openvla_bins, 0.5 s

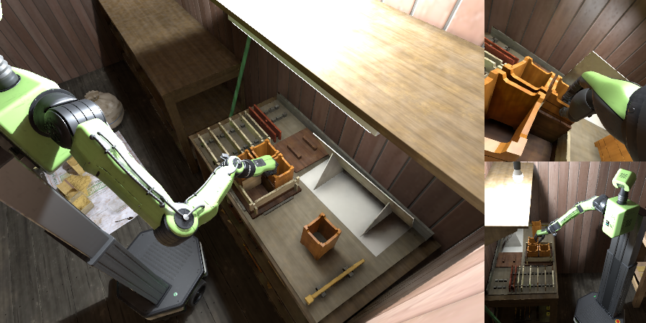R 103 43 1089, 32 46 83, 82 -57 0, 2, tips 15 40 124, 22 57 125, 9 57 126, -10 38 58. Base. Camera 1054, -8 -60 -80

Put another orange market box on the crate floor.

129 130 129 129 128 127 0 128 128 128 128 128 128 128 128 128 128 128 128 128 128 128
